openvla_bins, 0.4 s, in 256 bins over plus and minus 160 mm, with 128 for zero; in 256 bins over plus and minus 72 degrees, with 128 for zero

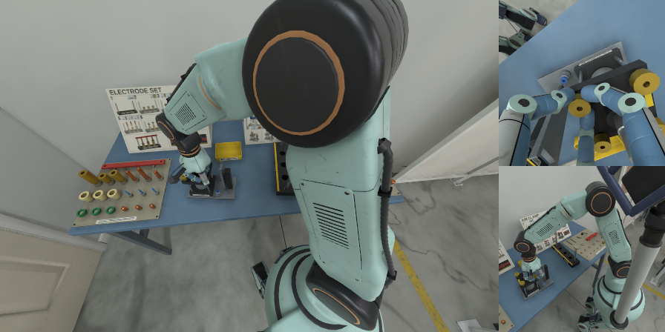R -169 43 603, 1 59 81, -54 -68 50, 16, tips 0 -18 146, 14 0 145, -11 14 145. Base. Head -24 54. Camera 1520, 0 -58 -81

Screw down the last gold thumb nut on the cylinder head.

129 128 128 128 143 149 34 128 128 128 127 130 129 127 126 128 128 128 128 128 128
